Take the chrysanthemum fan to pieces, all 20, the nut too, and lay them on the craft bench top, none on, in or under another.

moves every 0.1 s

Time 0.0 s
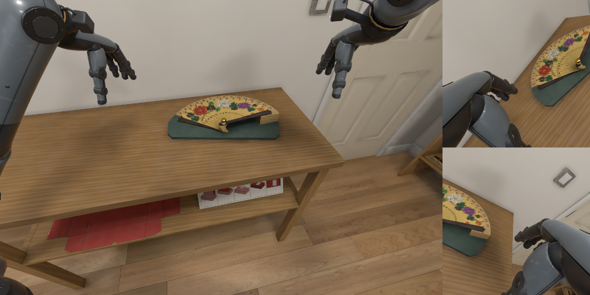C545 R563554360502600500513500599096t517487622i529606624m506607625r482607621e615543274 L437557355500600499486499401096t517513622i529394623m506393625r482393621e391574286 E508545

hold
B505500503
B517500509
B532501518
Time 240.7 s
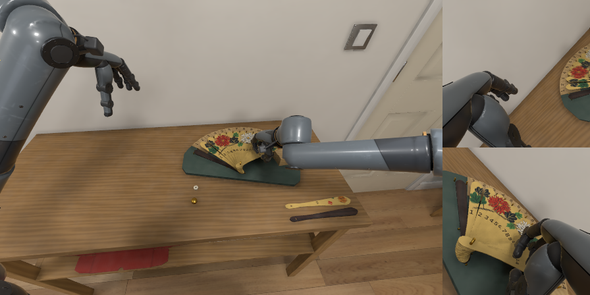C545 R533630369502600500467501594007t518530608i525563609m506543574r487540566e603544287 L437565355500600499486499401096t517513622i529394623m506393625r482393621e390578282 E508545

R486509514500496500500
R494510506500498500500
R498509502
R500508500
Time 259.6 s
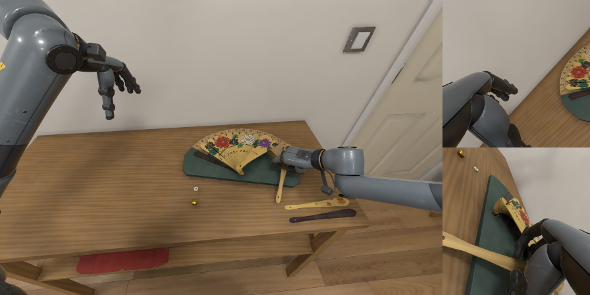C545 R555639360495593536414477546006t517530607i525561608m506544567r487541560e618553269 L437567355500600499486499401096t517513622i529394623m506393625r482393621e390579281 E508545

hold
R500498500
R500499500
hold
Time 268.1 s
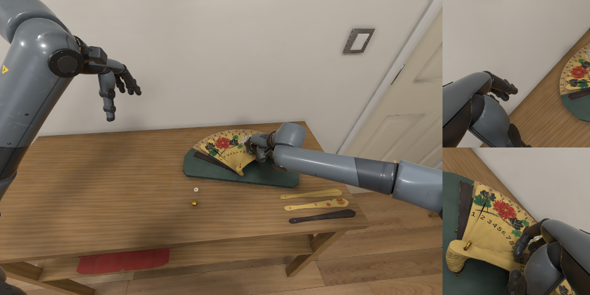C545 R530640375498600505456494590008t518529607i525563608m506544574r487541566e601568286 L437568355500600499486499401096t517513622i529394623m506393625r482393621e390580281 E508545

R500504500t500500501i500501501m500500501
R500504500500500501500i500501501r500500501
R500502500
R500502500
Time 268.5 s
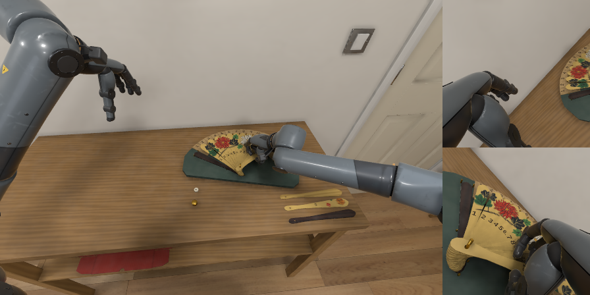C545 R530641375497600506455493589008t518529608i525563609m506544575r487540566e602569286 L437568355500600499486499401096t517513622i529394623m506393625r482393621e390580281 E508545

Ri500501501
hold
Ri500502501
hold
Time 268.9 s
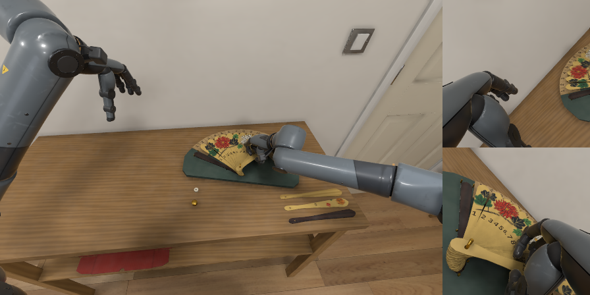C545 R530641375497600506455493589008t518529608i525563608m506544575r487540566e601569286 L437568355500600499486499401096t517513622i529394623m506393625r482393621e390580281 E508545

hold
Ri500502501
Ri500502501
hold
hold
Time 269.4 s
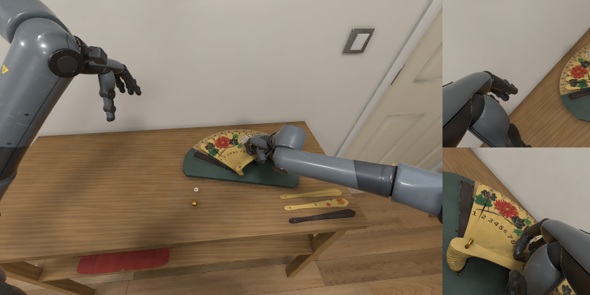C545 R530641375497600506455493589008t518529608i525563608m506544575r487540566e601569286 L437568355500600499486499401096t517513622i529394623m506393625r482393621e390580281 E508545

hold
Ri500502502
hold
hold
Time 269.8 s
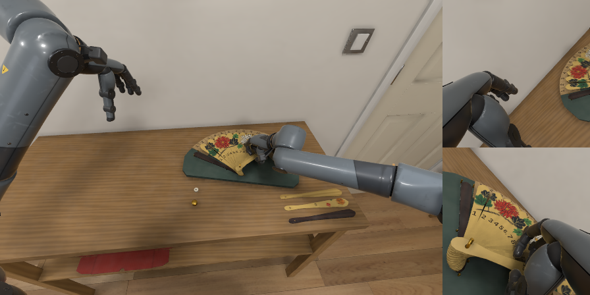C545 R530641375497600506455493589008t518529608i525563609m506544575r487540566e601569286 L437568355500600499486499401096t517513622i529394623m506393625r482393621e390580281 E508545

R500501500t500501499i500501501
Rt500505499i500495500
hold
Rt500503500i500495500
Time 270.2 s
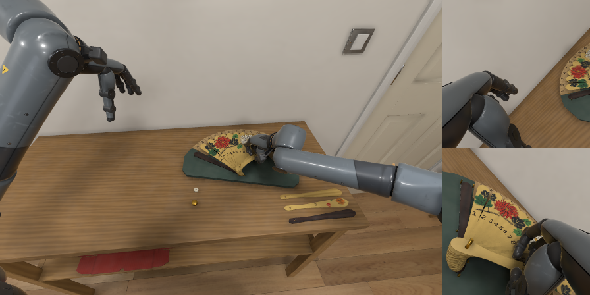C545 R530641375497600506455493589003t518533607i525560609m506544575r487540566e602569286 L437568355500600499486499401096t517513622i529394623m506393625r482393621e390580281 E508545

Rt500497500
R502501499t500499499i500499499m500500499
Rt501502498i500498498m500500497r500500497
R501501500t500503499
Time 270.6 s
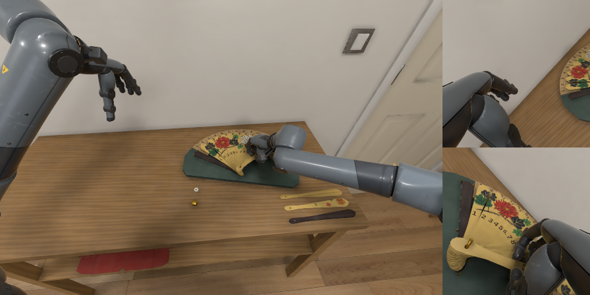C545 R530641375497600506455493589003t518532607i525559608m506544574r487540566e602569285 L437568355500600499486499401096t517513622i529394623m506393625r482393621e390580281 E508545

Ri500497500m500500497r500500497
Ri500497500m500500497r500500497
Rm500500497r500500497 L501500500
Rt501504499i500496498m500500497r500500497
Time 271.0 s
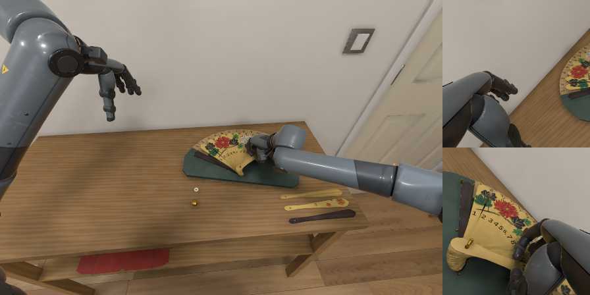C545 R530641375497600506455493589003t517532607i525558609m506544570r487540562e602569286 L437568355500600499486499401096t517513622i529394623m506393625r482393621e390580281 E508545

R501500500m500500497r500501498
R501499500m500500497r500501498
R500496500i500496499
R500494500m500501498r500501499
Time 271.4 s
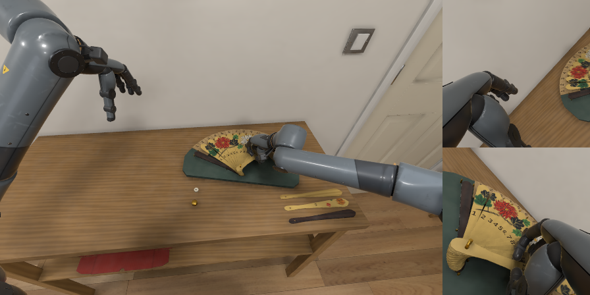C545 R530640375497600506456493589001t517533607i525557608m506544566r487541559e602569286 L437568355500600499486499401096t517513622i529394623m506393625r482393621e390580281 E508545

R500493500t500503499r500501499
R500492500t500502500i500497499
R500492500
R499493500t500502500i500498499 L499500499
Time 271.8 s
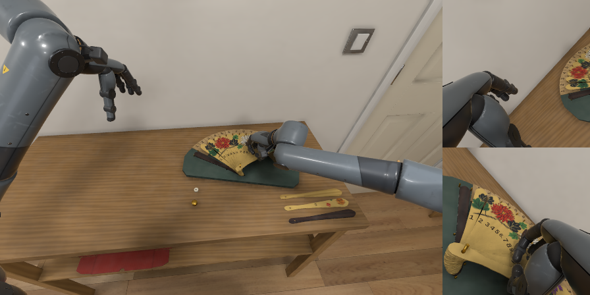C545 R530637375497600506456493589000t518536606i525553607m506545565r487542558e602567286 L437568355500600499486499401096t517513622i529394623m506393625r482393621e390580281 E508545

R499492500t499499501i500501501m500499503r500499502 L499500500
R500491500t500503502i500497502m500499510r500498509
R500490500t500503501
R500490499t500504500e502491501
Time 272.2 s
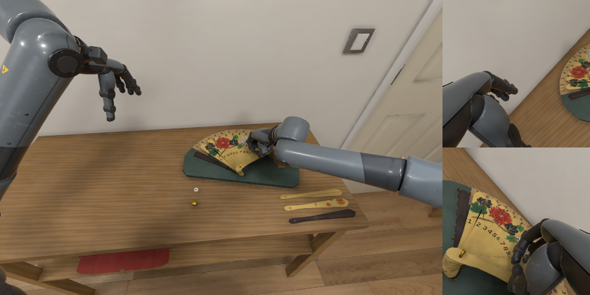C545 R530634375497600506456493589000t518538608i524551609m506543573r487540565e603565285 L437568355500600499486499401096t517513622i529394623m506393625r482393621e390580281 E508545

R500491499t500501499i500499499
R500494500t501504498i500496497m500500498r500500498
R500496500m500500497r500500497
Rm500500497r500500497
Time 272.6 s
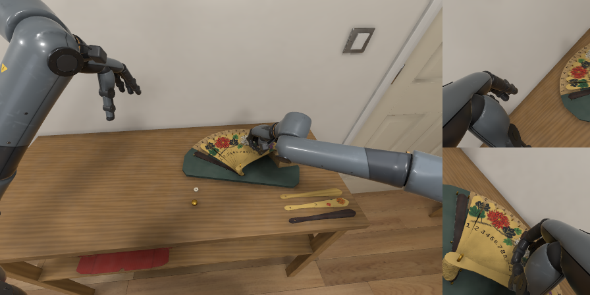C545 R530630375497600506456493589000t517540607i524550608m506544573r487540565e604562286 L437568355500600499486499401096t517513622i529394623m506393625r482393621e390580281 E508545

Rm500500497r500500497
Rm500500497r500500497
Rm500500497
R500501500501501500500t500501499i500499499m500500499
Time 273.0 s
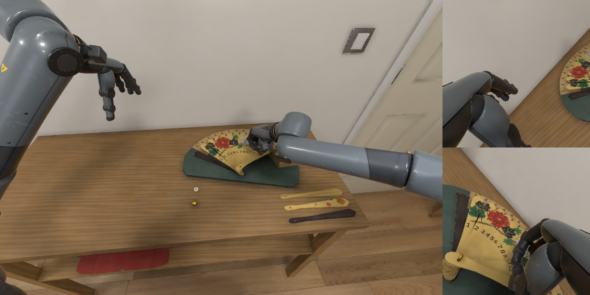C545 R530630375497600506456493589000t518540607i524550608m506544569r487540561e604562286 L437568355500600499486499401096t517513622i529394623m506393625r482393621e390580281 E508545

R501502499t500496500i501506500m500500503r500500502
R501505498502502501500t500490501i501512500m500500506r500500505
R502507498503503501500t500489502i501512501r500500505
R502508498503504501500t500493500
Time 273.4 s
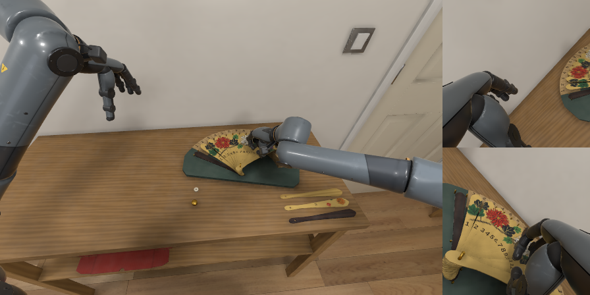C545 R531632375497600509458490590004t517531608i525561609m506544574r487540566e605565284 L437568355500600499486499401096t517513622i529394623m506393625r482393621e390580281 E508545

R502508498504504501500
R501509497504503501500i500501500
R501509497503503501500
R500508499
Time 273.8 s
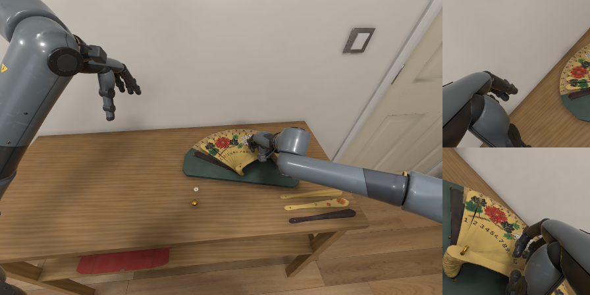C545 R531636374496599514463485592009t517529607i525564609m506544575r487540567e605571281 L437568355500600499486499401096t517513622i529394623m506393625r482393621e390580281 E508545

R500507500501501500500
R500507500
R500506500
R500505500
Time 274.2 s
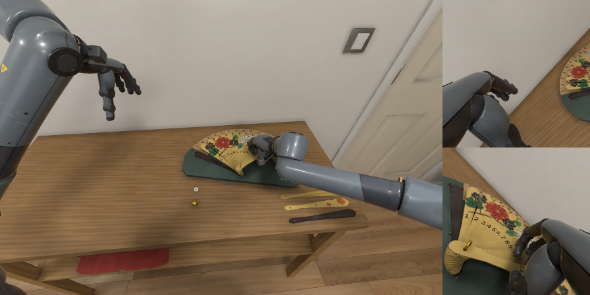C545 R531639374496599515464484592009t517529607i525564609m506544575r487540567e605574281 L437568355500600499486499401096t517513622i529394623m506393625r482393621e390580281 E508545

R500504500
R500504500
R500503500
hold
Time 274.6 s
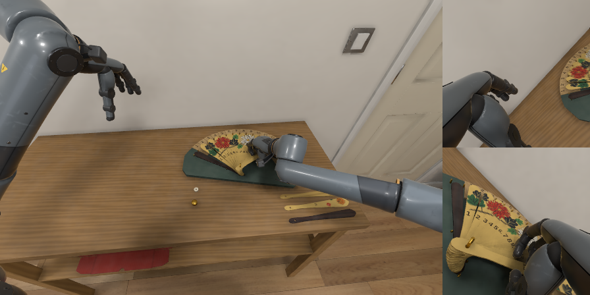C545 R531641374496599515464484592009t517529607i525564609m506544575r487540567e604575281 L437568355500600499486499401096t517513622i529394623m506393625r482393621e390580281 E508545

hold
hold
hold
Rt500501500i500499500
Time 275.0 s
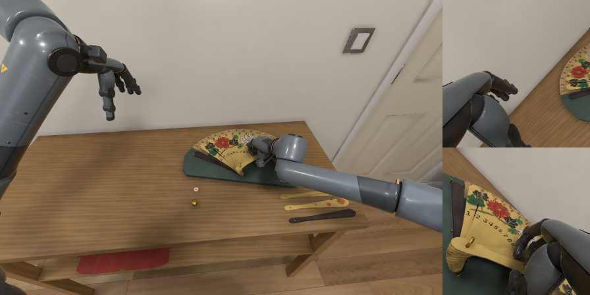C545 R531641374496599515464484592009t517529607i525564609m506544575r487540567e604575281 L437568355500600499486499401096t517513622i529394623m506393625r482393621e390580281 E508545

Rt500505500i500495500
hold
Ri500495500
Rt500499500i500499499
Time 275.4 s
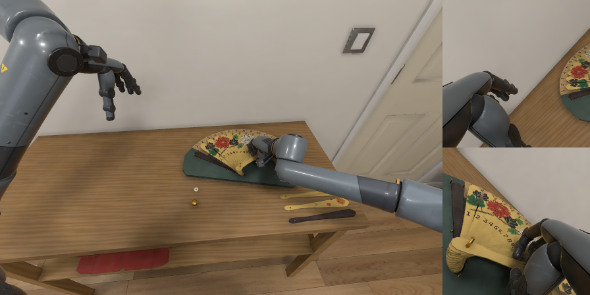C545 R531640374496599515464484592003t517532608i525560610m506544575r487540567e604575281 L437568355500600499486499401096t517513622i529394623m506393625r482393621e390580281 E508545

R500501500t501501499i500498498m500500498r500500498
Rm500500497r500500497
Rt501503499i500497499m500500497
Rt500503499m500500497r500500497
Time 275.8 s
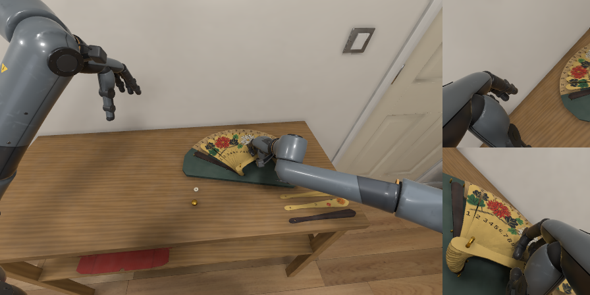C545 R531641374496599515464484592003t518532607i525559608m506544572r487540564e604575281 L437568355500600499486499401096t517513622i529394623m506393625r482393621e390580281 E508545

Rm500500497r500500497
Rm500500497
Rm500500497r500501498
hold
hold
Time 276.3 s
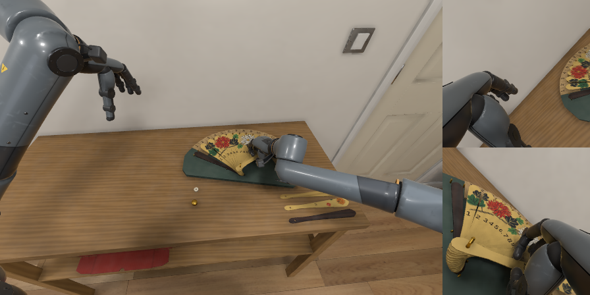C545 R531641374496599515464484592003t517532607i525559609m506544567r487541560e604575281 L437568355500600499486499401096t517513622i529394623m506393625r482393621e390580281 E508545

R500499500
R500498500
R500496500
R500495500
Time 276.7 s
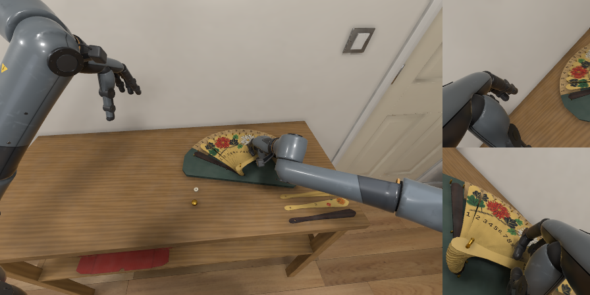C545 R531640374496599515464484592003t517532607i525559608m506544567r487541560e605574281 L437568355500600499486499401096t517513622i529394623m506393625r482393621e390580281 E508545

R500495500
R500496500
hold
R500499500
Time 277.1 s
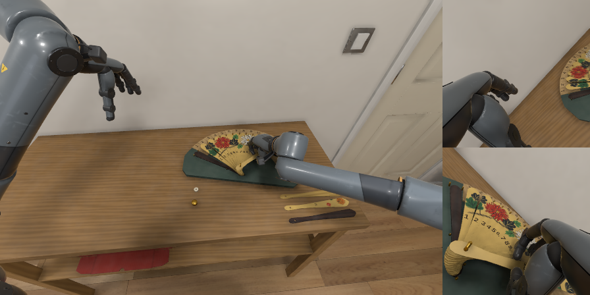C545 R531638374496599515464484592003t517532607i525559608m506544567r487541560e605574281 L437568355500600499486499401096t517513622i529394623m506393625r482393621e390580281 E508545

hold
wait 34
Rt501503499i500498500r500500499
hold
hold
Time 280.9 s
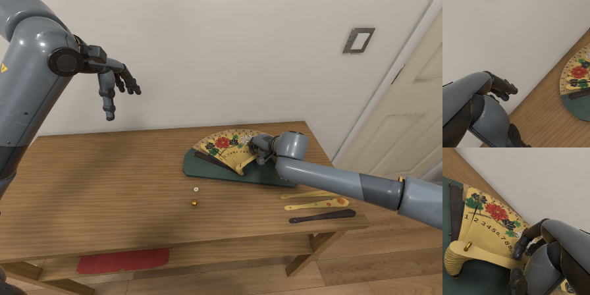C545 R531638374496599515464484592002t517532607i525558609m506544567r487541559e605574281 L437568355500600499486499401096t517513622i529394623m506393625r482393621e390580281 E508545

R500500500499500500500
R500499500497500499500
R500499500495500499500
R500499500493500499500e495484510
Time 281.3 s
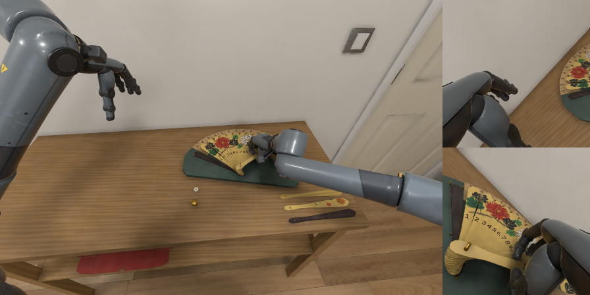C545 R531638374497599511464489593002t517532607i525558609m506544567r487541559e604572282 L437568355500600499486499401096t517513622i529394623m506393625r482393621e390580281 E508545

R500499500492499498500
R500498501492499498500
R499499500493500498500
R499498500495500499500
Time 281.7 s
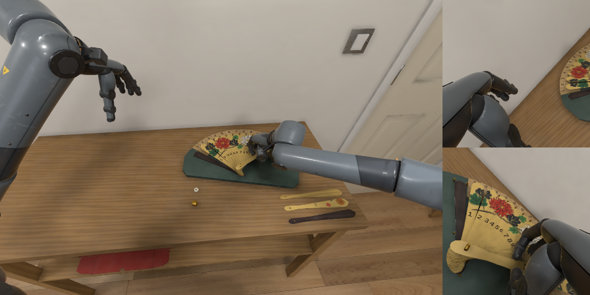C545 R531638374499600500463500593002t517532607i525558609m506544567r487541559e601566287 L437569355500600499486499401096t517513622i529394623m506393625r482393621e390580281 E508545

R500498500496500501500
R501497500
R500496500499500501500
R500497500499500501500
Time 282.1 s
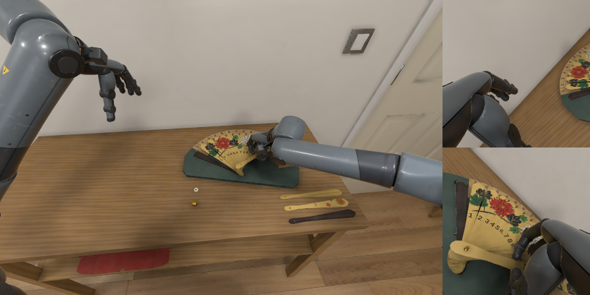C545 R531637374498600496463503593002t517532607i525558609m506544567r487541559e601565287 L437569355500600499486499401096t517513622i529394623m506393625r482393621e390580281 E508545

hold
hold
hold
R500498500t501504498i500497499
R500497500
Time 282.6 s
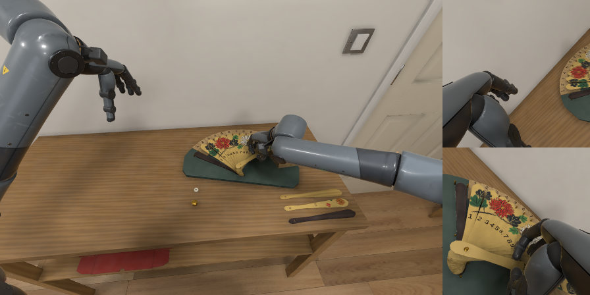C545 R531637374498600495463504593002t517532607i525558609m506544567r487541559e601564288 L437569355500600499486499401096t517513622i529394623m506393625r482393621e390580281 E508545

R500494500
R500493500
R500492500
R500492500
